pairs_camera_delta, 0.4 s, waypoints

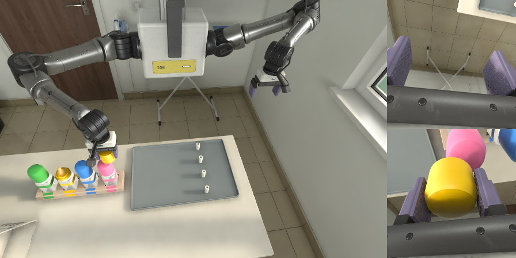R -334 95 846, -5 65 75, -99 8 -14, 55. L 292 -154 908, -5 65 75, -99 8 -14, 94. Base. Camera 940, 5 -65 -76

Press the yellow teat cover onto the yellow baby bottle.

R: position x=-151 y=+2 z=-32 rotation rx=+0.0 ry=+0.3 rz=+0.4 grip=-10 | L: position x=+0 y=+0 z=+0 rotation rx=+0.1 ry=+0.1 rz=-0.1
